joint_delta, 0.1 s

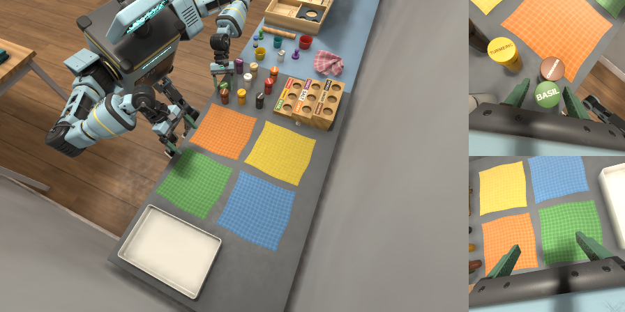R joints 134 51 -79 110 82 -85 45, 568 -217 203, 48 13 -87, 26 -97 0, 110. L joints -33 123 63 139 73 -50 40, 431 148 64, 36 -39 -85, -74 -67 0, 66. Torso joints 327. Base. Camera 1007 -425 927, -31 32 -89, 78 63 -4

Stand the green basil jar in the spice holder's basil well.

L490502493502478505510500
